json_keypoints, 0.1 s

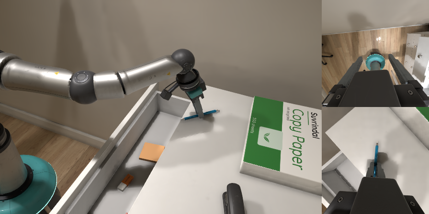R 289 -727 167, 24 -24 -94, -72 -70 0, 8. L 461 -40 397, 0 0 -100, 0 -100 0, 80. Camera -414 -883 802, 70 29 -65, 40 -92 1
{"right": {"points": [261.0, -697.5, 280.3, 299.4, -717.0, 167.4, 279.2, -736.7, 167.4]}, "left": {"points": [460.7, -39.9, 517.1, 460.9, -90.0, 397.1, 460.9, 10.0, 397.0]}}

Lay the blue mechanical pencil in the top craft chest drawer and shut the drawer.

{"right": {"points": [260.1, -697.8, 284.3, 297.7, -717.9, 171.4, 279.0, -736.2, 171.5]}}
